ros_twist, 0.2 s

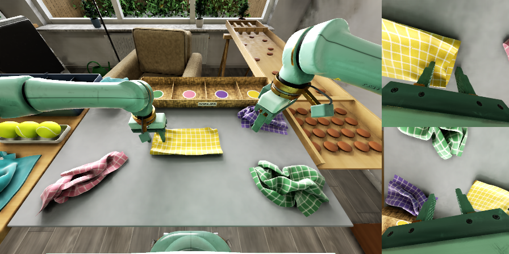R 469 -221 902, 0 0 -100, -56 83 0, 46. L 491 135 784, 0 -5 -100, 1 100 -5, 46. Base. Head 0 52. Camera 217 0 1205, 62 0 -78, 0 -100 0

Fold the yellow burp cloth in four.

right_twist: {linear: {x: 0.000, y: 0.000, z: 0.000}, angular: {x: 0.00, y: 0.00, z: 0.00}}
right_gripper: {position: 0.046}
left_twist: {linear: {x: 0.001, y: -0.004, z: -0.008}, angular: {x: -0.01, y: 0.00, z: 0.00}}
left_gripper: {position: 0.043}
cmd_vel: {linear: {x: 0.000, y: 0.000}, angular: {z: 0.00}}
head: {pan: 0.00, tilt: 0.00}
